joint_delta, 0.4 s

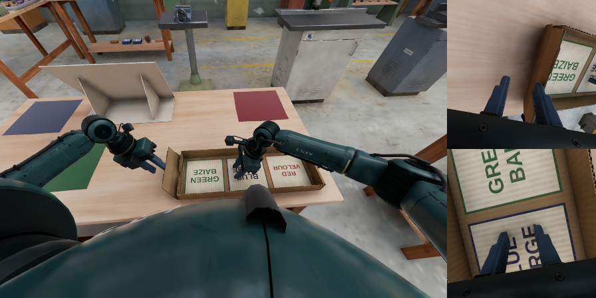R joints 59 19 -85 83 -104 66 -43, 431 20 17, -8 34 -94, 97 24 0, 36. L joints -1 58 -10 117 74 -80 -139, 360 284 78, 10 -39 -92, 22 -89 40, 34. Torso joints 483. Base. Head 10 52. Camera 102 13 564, 61 11 -79, 17 -98 0

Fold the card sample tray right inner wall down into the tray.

R494496496490497494495500 L612453402525423419594501 B500500500 E499500
